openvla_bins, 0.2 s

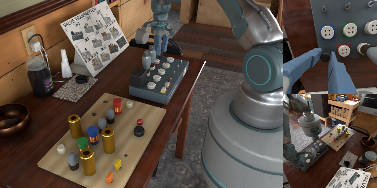R 91 -221 1324, 0 81 59, -73 40 -55, 25. Camera 696, 0 -80 -59

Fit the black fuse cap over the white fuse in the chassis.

126 126 130 129 176 164 0
